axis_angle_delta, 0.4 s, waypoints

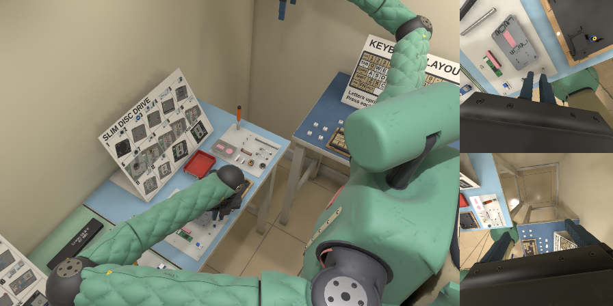R 543 -717 1226, 0 0 -100, 0 -100 0, 110. L 484 -23 847, 15 12 -98, -77 -61 -19, 13. Camera 173 535 1978, 27 -57 -78, -90 -44 0

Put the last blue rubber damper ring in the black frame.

right position: 0.0 0.0 0.0
left position: 0.0 1.9 -1.3; rotation: 0.61 -0.79 0.01 1.9; gripper: 1.7
